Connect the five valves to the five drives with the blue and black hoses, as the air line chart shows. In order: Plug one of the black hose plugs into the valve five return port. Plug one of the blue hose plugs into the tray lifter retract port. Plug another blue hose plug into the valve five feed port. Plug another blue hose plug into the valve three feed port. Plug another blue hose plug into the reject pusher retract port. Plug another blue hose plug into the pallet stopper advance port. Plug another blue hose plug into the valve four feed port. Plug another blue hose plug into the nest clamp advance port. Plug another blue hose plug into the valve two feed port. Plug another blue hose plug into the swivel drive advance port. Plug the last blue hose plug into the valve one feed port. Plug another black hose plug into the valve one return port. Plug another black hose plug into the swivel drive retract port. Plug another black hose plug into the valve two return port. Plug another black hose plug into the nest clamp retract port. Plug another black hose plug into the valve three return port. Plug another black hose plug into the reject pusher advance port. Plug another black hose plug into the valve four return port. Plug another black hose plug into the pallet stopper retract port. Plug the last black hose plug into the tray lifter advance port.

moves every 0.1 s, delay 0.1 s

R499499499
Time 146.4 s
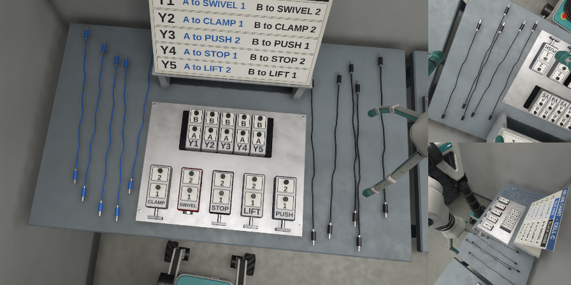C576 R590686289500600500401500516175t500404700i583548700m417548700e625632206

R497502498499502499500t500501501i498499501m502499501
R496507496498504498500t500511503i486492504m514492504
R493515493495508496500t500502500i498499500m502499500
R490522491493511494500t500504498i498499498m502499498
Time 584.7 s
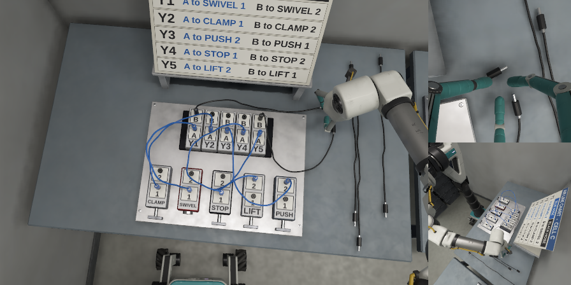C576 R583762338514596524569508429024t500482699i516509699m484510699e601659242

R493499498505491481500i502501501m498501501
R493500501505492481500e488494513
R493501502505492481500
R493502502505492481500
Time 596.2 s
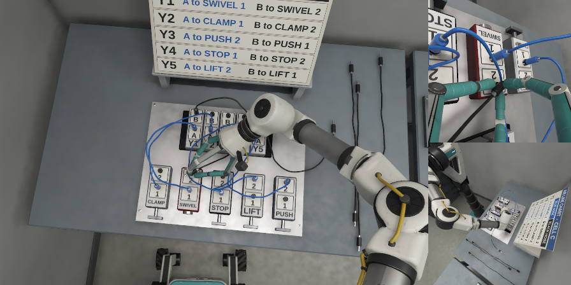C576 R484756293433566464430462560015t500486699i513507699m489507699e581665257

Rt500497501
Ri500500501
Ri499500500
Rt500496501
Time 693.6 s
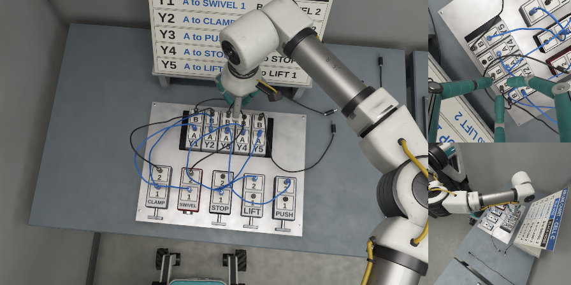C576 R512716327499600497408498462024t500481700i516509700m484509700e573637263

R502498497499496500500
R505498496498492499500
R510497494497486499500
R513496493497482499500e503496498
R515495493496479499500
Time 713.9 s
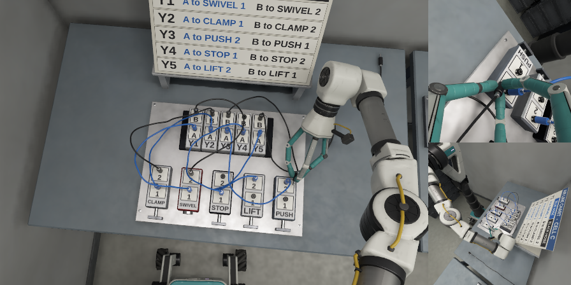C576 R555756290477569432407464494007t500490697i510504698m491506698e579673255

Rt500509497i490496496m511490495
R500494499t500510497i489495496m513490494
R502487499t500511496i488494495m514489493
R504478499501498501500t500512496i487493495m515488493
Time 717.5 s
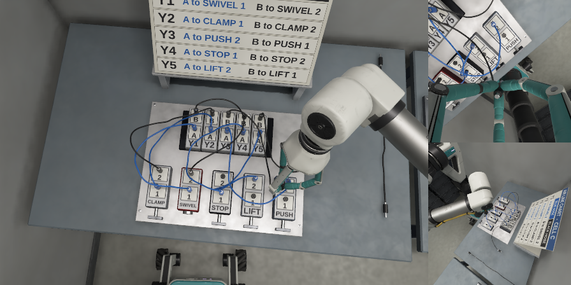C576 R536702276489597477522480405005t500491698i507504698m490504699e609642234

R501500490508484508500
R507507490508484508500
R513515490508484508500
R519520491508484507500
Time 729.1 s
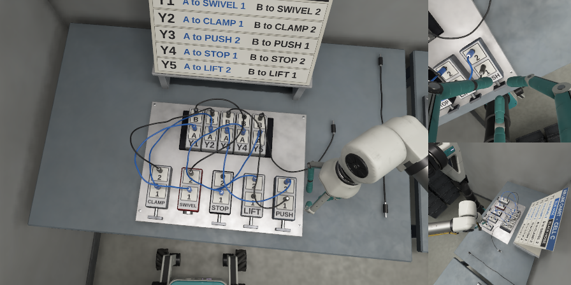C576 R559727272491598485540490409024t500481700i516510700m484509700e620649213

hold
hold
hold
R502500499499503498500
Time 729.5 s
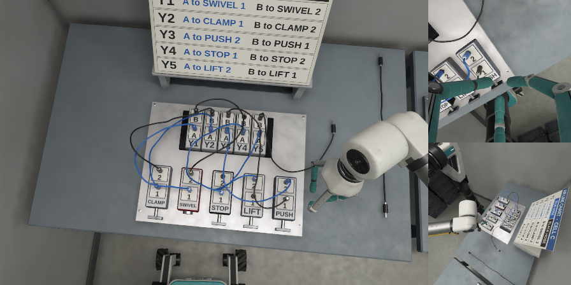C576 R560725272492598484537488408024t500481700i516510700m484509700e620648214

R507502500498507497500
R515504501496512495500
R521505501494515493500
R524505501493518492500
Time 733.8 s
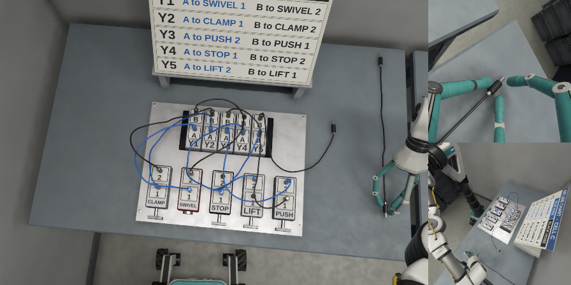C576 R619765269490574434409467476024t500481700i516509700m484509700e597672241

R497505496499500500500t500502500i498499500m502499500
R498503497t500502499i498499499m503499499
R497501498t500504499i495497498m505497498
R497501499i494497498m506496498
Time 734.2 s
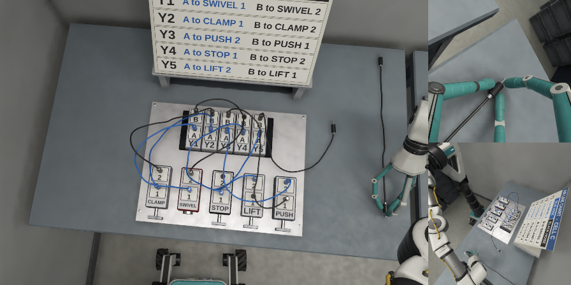C576 R619767268490573432409466477016t500486698i513507699m488508699e594674242

hold
Rt500502500i498499500
Rm504495499
hold
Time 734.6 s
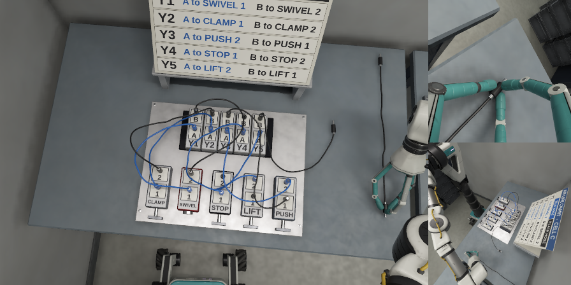C576 R619767269490573432409466477009t500488698i508505697m490508698e593675243

Rm504495498
hold
hold
hold
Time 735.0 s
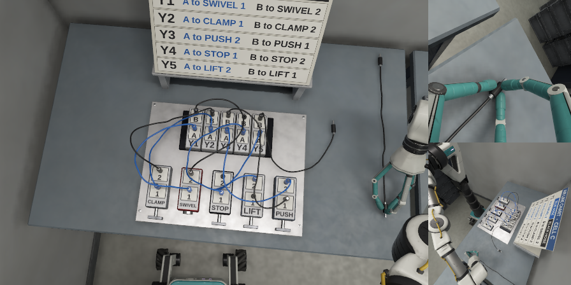C576 R619767269490573432409466477009t500488698i508505697m490507699e593675243

R497498498
R497496498
R497492498
R497487498t500503500i498499500m504494499
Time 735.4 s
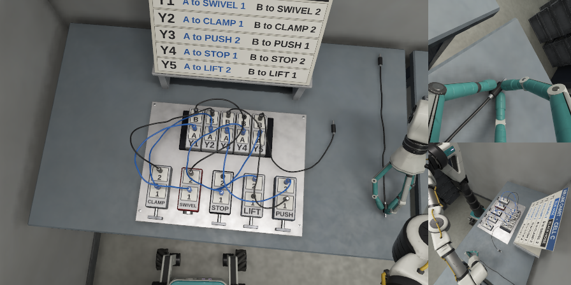C576 R619767269490573432409466477009t500488698i508504697m490507698e593674243

R495482499500503500500t500502500i500500501m501496500
R491478502500506501500t500503499
R483475507499511501500i501500500
R475472510498514501500t500504499i499499500m504496499
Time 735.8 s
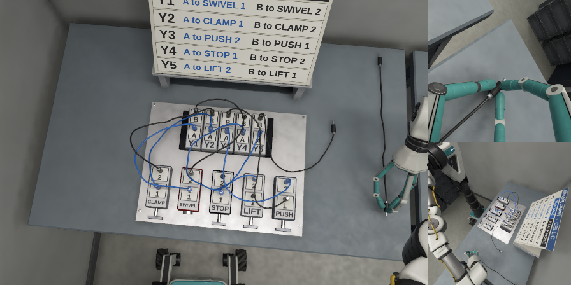C576 R618763269488573433408466479009t500487699i507504698m489506699e596671241

R467473513497514501500
R461476514497513501500
R456480515497512501500
R455482516497512501500
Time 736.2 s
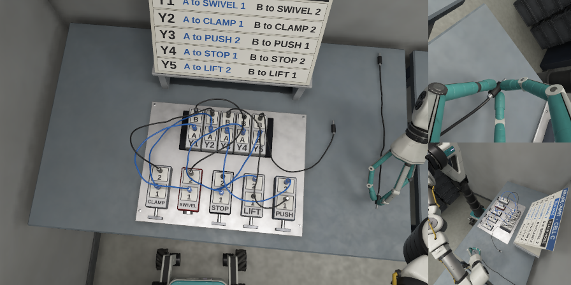C576 R608754274477571434407464494009t500488699i507504698m489506700e596669243

R455485516497512501500t500503500i498499500m504499499e487501512
R455488516497511501500t500497501i504503501m497503501
R455492515498510501500
R454496515498510502500t500497501
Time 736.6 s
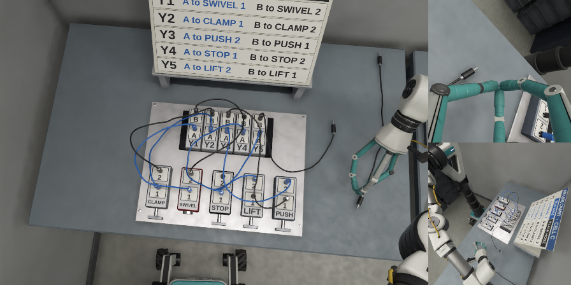C576 R593749281468569435407464508003t500491699i507504698m493504698e593669245

R454500514498510502500
R454502514498509502500
R454503513499509501500
R454505509499508501500
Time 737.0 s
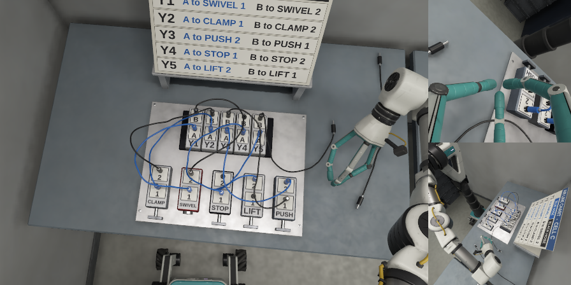C576 R577749287459566437409463519011t500488699i510506699m490506699e589671248

R457507506500507501500
R461507503500506500500
R468506501
R476505499500503500500
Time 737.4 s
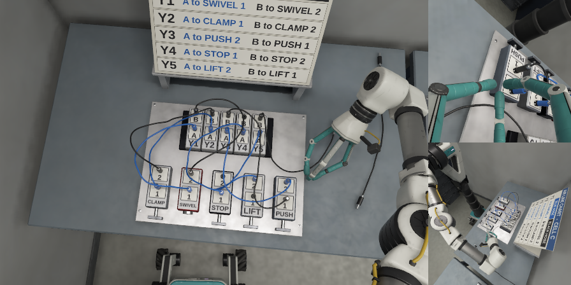C576 R562751290454566440411462527011t500488699i510506699m490506699e588674248

R485502499
hold
hold
R499499498
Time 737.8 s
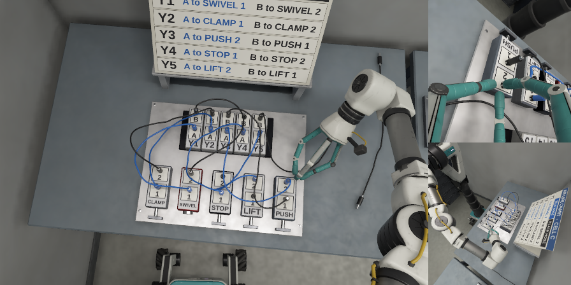C576 R556753290452565441412462529011t500488699i510506699m490506699e588675248

hold
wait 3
R500499498
hold
hold
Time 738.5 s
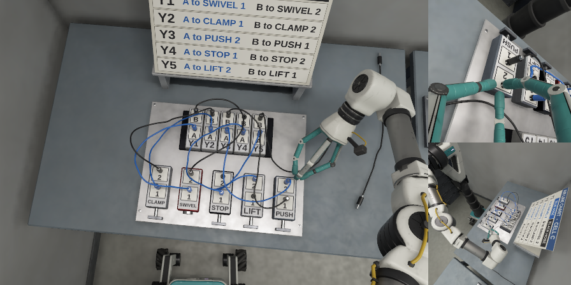C576 R556753290452565441412462529011t500488699i510506699m490506699e588675247

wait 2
R506495498t500497500i503501500m497502500
R516492497
R529488494t500495500i504502500m496503500
R539487490501498500500m497502500
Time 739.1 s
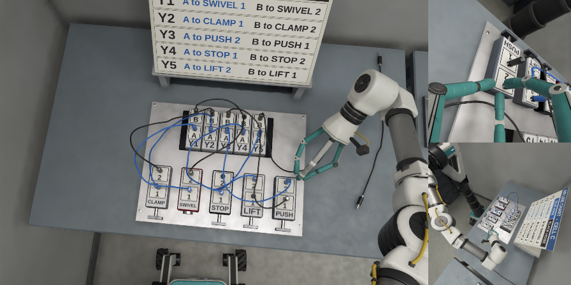C576 R558753290452565441412462529016t500486700i513507699m488507699e588675247

R545488486501496499500
R547491483501495499500t500499500i501501500m498501500
R547493482501494499500
R548494482501494499500t500499500i501501500
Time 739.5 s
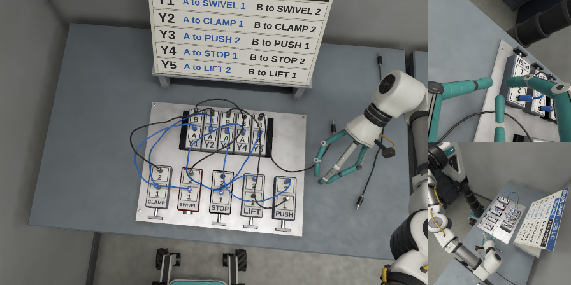C576 R573749287454566441411462526022t500482700i515509699m485509699e592672245

R547493483501493499500
R546493483501493499500e499491505
R541493484501494499500
R537494485501495499500
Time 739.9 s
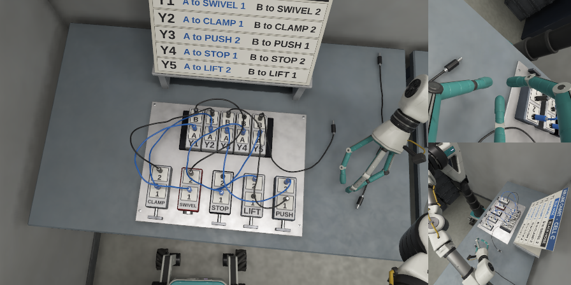C576 R590748281459567438409462519024t500481700i516509699m484510699e595669244

R529495487501496499500
R521496490
R512497493500498499500
hold
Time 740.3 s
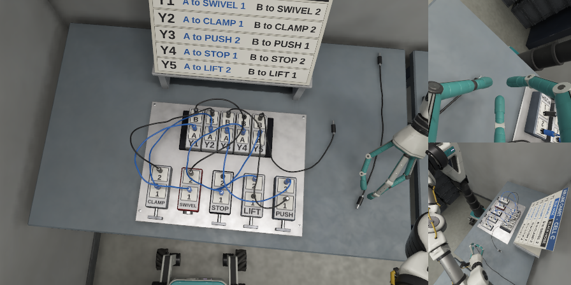C576 R602747278462568437408463515024t500481700i516509699m484510699e595667244

R499498497500499499500
hold
hold
hold
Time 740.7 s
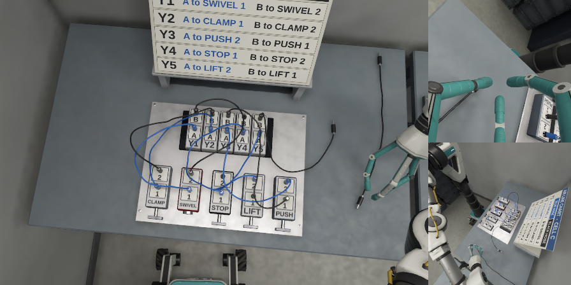C576 R604747277464568437408463513024t500481700i516509699m484510699e594667245

hold
R497497495
R496497494
hold
hold
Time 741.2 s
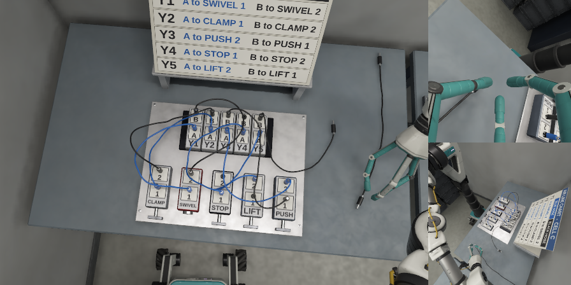C576 R604747277464568436408463513024t500481700i516509699m484510699e595666245

hold
R497498497
hold
hold
R499501497e493508505
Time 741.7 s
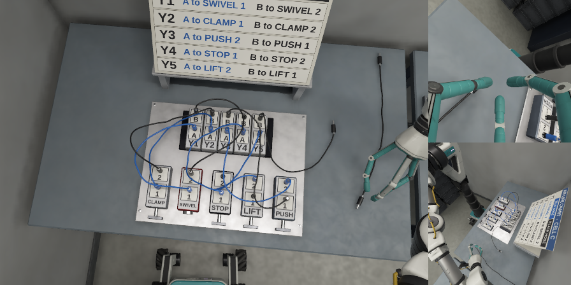C576 R603747277464568437408463513024t500481700i516509699m484510699e596666244

R499509497e493515505
R498518497e493525506
R498526497e491533506
R498526497e493533505
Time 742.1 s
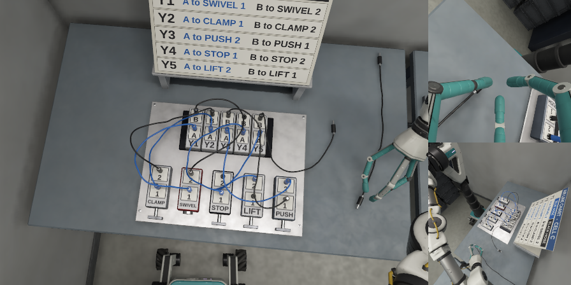C576 R604751277464568437408463513024t500481700i516509699m484510699e596669244

R498523497e496530504
R498520497e499527502
R498516497e504522500
hold
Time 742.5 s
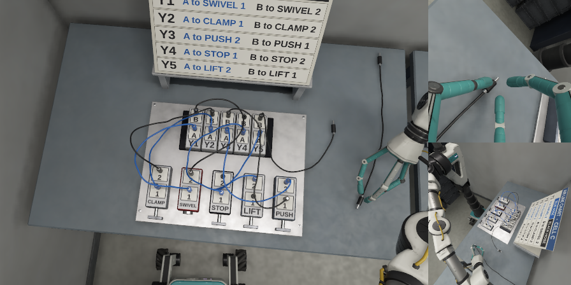C576 R604760277464568437408463513024t500481700i516509699m484510699e596678245

hold
hold
hold
hold
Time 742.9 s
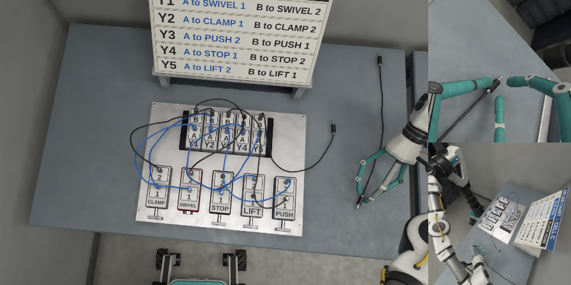C576 R604761277464568437408463513024t500481700i516509699m484510699e598680244

R497500496
R494504493
R492509489501500499500
R492511489
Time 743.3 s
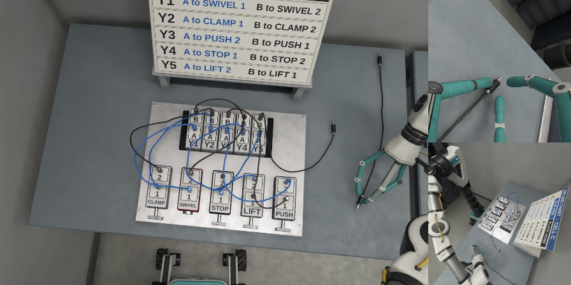C576 R603763276464568437408464513024t500481700i516509699m484510699e598680243

R494510491502500499500t500501500i499499500m501499500
R496508495t500505499i495497499m505497499
R498505497501500500500t500502500i499499500m502499500
R499503498t500502500i498499500m502499500
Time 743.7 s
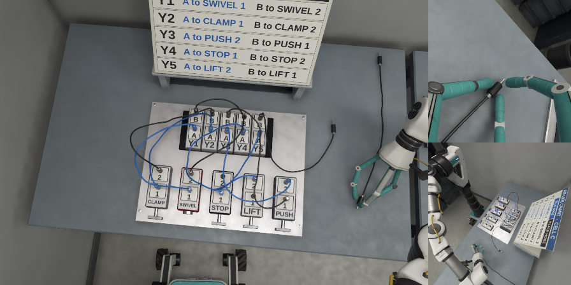C576 R602767274465570438407464513018t500485699i513508699m487508699e602680240

R499502499t500504499i494497498m506496498
R498502499
R498502499t500503499i495497498m505496498
Rt500502500i498499500
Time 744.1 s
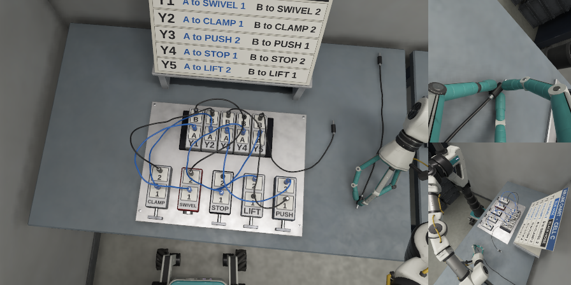C576 R602767274464569438408464513010t500489698i508505697m489508699e601681240

Ri499499500
Rm504495498
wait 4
R498499499
R498496498
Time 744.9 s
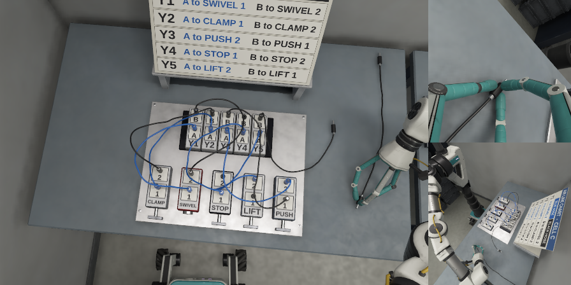C576 R602767274464569437408464513009t500489698i507505697m489508698e601681241

R497492498t500501500i498500499m504494498
R497488498t500502500i498499500
R495482498500501500500t500502500i501500501m503496500
R491477499500502500500
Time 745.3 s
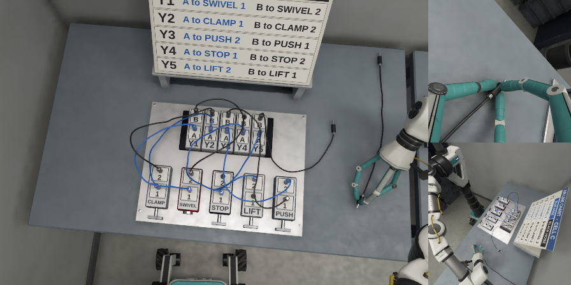C576 R602765274464570438408464512009t500488699i506504697m489507698e602680240

R484472502500503500500t500503499m503497499
R477469505500504500500t500504499i499500500m504496498
R468471510499505501500
R462475513499505501500
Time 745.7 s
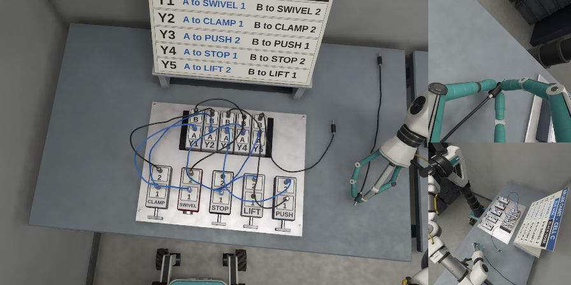C576 R596756276462570439408464516009t500488699i507504698m489507699e606675237

R458480516499505501500
R456484517499505501500
R455489517499505501500
R454494518498505501500
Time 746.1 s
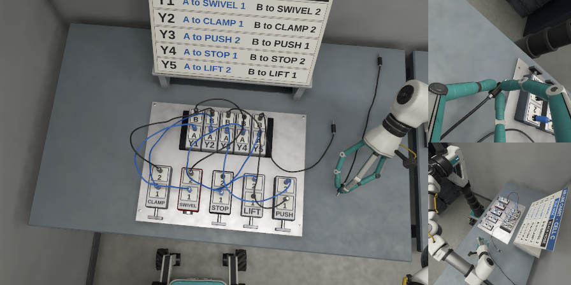C576 R582750281458569440409464521009t500488699i507504698m489507699e605673238

R454500518498505501500
R454504517499505502500
R457508512499504502500
R462509507
